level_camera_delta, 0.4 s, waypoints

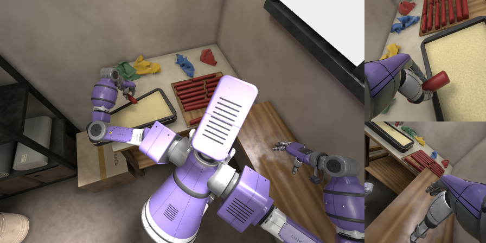R 445 754 251, 0 100 0, -43 0 90, 96, tips 15 -12 123, 21 106 124, 4 106 125, -13 107 122. L -321 881 695, -17 97 -19, -63 -25 -73, 10, tips 15 -30 124, 15 -65 125, 7 -45 63, -10 -42 56. Base. Camera 1006, 0 86 51, 100 0 0

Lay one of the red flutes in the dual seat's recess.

R500500500 L393502399495523505490t501491497i502509497m500500500r500500500 B500500500
